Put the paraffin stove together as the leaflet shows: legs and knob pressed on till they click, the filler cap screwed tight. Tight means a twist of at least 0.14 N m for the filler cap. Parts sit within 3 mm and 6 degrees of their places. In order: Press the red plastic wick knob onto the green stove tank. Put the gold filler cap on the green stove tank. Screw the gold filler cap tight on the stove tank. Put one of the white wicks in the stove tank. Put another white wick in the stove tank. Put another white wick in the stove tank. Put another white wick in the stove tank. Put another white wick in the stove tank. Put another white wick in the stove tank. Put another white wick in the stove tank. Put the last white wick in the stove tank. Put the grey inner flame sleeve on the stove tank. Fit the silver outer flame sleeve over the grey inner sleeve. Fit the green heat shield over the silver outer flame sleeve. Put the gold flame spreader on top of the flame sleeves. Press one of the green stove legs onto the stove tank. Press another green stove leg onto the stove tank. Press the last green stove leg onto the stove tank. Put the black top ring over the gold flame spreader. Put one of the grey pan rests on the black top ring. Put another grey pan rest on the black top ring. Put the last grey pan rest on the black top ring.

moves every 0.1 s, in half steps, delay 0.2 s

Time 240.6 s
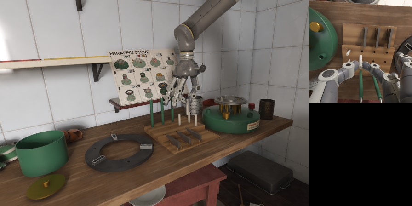C516 R541548435499600500412499453005t500485675i530595676m500513677r470595677e601438365

R583460512
R585468517499500498500
R586478526
R589490533
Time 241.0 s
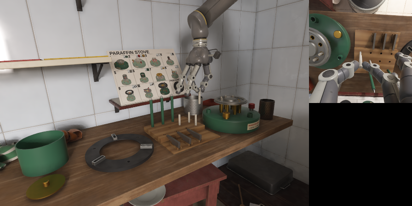C516 R555538436499600500412499453005t500485675i530595676m500513677r470595677e608433361

R590496537
R591498539
R587496540
R583496540
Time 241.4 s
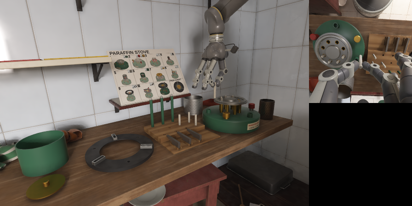C516 R577535444500600500412500453005t500485675i530595676m500513677r470595677e618432361

R577500535
R568502528
R557506522
R546510515e525510510
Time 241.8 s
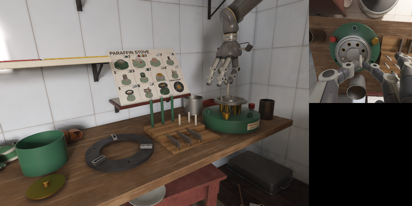C516 R595535452500600499412499453005t500485675i530595676m500513677r470595677e624435364

R536512512
R531514510
R524512508
R517508505
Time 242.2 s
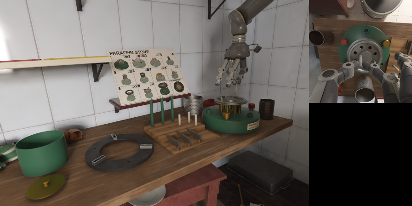C516 R605537456500600499412500453005t500485675i530595676m500513677r470595677e629437366

R510504503
hold
hold
hold
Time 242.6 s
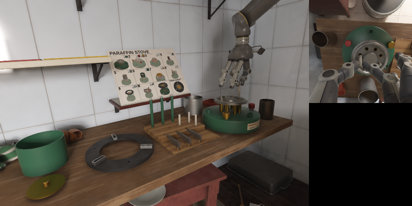C516 R608539457500600500412500453005t500485675i530595676m500513677r470595677e630437366

R500500500
R501504502
R501508502501500502500
R501510502
R500510500501500502500
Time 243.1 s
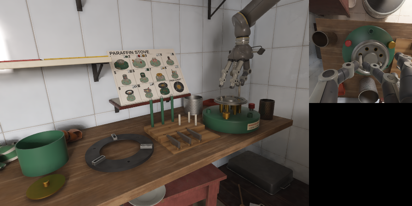C516 R608539457500600500412500453005t500485675i530595676m500513677r470595677e630438367

R500512500
R500512500
R501510502
R501510502
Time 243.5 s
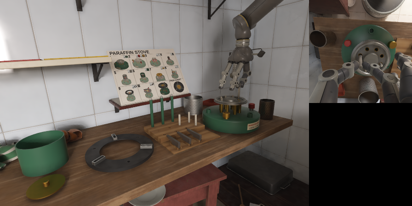C516 R608542457499600500412499453005t500485675i530595676m500513677r470595677e630438367

R500510500
R500510500
R502510499
R502512499
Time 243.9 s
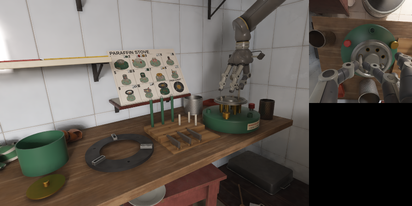C516 R608544457499600500412499453005t500485675i530595676m500513677r470595677e631439368

R501512497
R499512498
R499512498
R499512498
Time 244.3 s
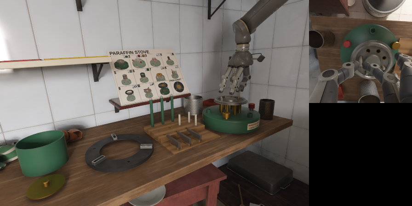C516 R608547457499600500412499453005t500485675i530595676m500513677r470595677e631440369

R500510500
R498508501
R500508500
R500508500
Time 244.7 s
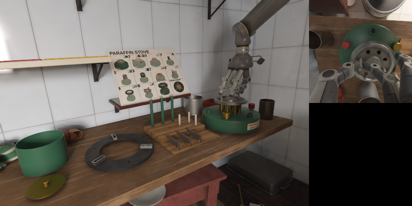C516 R608549457499600500412499453005t500485675i530595676m500513677r470595677e631441369

hold
hold
Rt500508497m500488496
Rt500504498m500495498
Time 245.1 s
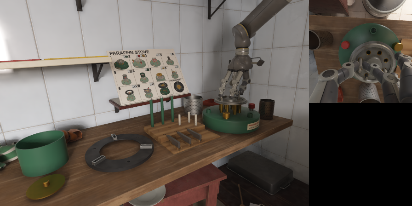C516 R608551457499600500412499453005t500485675i530595676m500513677r470595677e631441370

Rt500499500m500501500
Rt500498500m500501500
Rt500497500m500502499
Rt500496500m500503499
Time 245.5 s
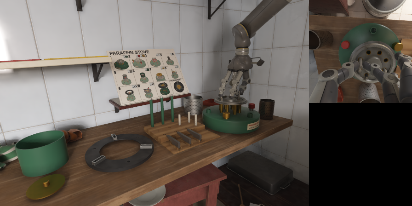C516 R608551457499600500412499453007t500484675i530595676m500515678r470595677e631441370

Rt500492500i500511494m500507500r500511494
Ri500517491r500517491
Rt500495500i500517490r500522486
Ri500516489r500518487
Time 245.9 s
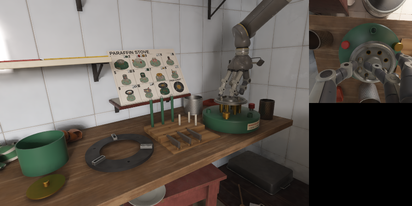C516 R608551457499600500412499453019t500477676i530604672m500520678r470604672e631441370

Ri500511491r500511491
Ri500511491r500510491
Rr500507494
hold
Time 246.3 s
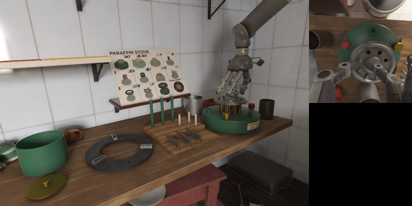C516 R608551457499600500412499453023t500475676i530620661m500522678r470619662e631441370

Ri500502498r500503497
Rr500505496
hold
hold
R500496500r500504496
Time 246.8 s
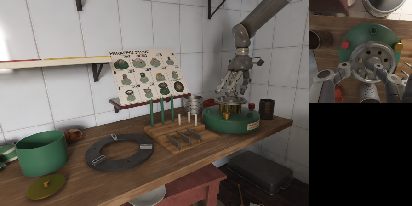C516 R608551457499600500412499453023t500475676i530624657m500522678r470620661e631441370

R501490502
R493482498r500503497
R482478492r500504496
R461478480r500503497
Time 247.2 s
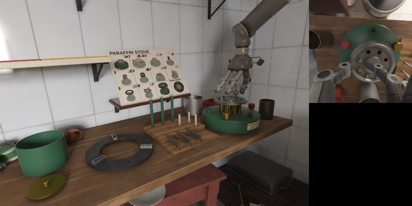C516 R608549457499600500412499453023t500475676i530624657m500522678r470622660e631440369

R439482474r500504496
R425490470502500499500
R421498470
R414506470
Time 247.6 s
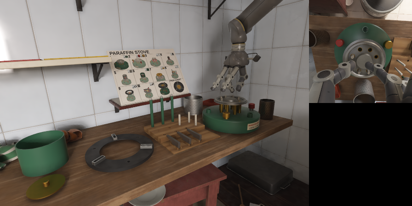C516 R598545453499600501412499453023t500475676i530624657m500522678r470621660e626436366

R406510475
R400512477
R399512482
R400514484
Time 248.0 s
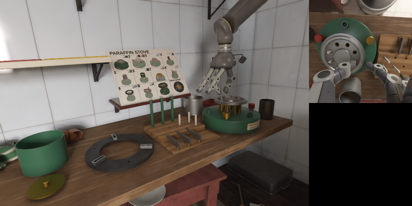C516 R578546447499600501412500453023t500475676i530624657m500522678r470621660e617436366

R401518486500500500500
R403520487
R405520490
R416524497
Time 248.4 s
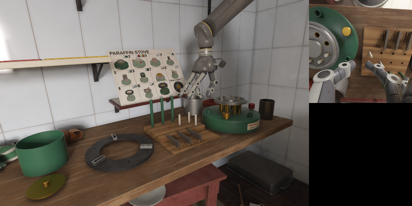C516 R559549444500600501412500453023t500475676i530624657m500522678r470621660e608439368

R430528502
R441534509
R448536511
R461536510
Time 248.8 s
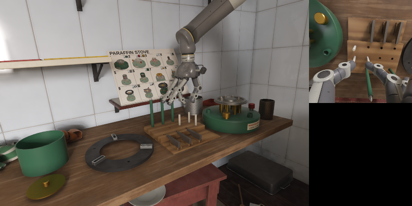C516 R539556443500600501412500453023t500475676i530624657m500522678r470621660e595449373

R476532509
R489526506
R496518501
R500508500
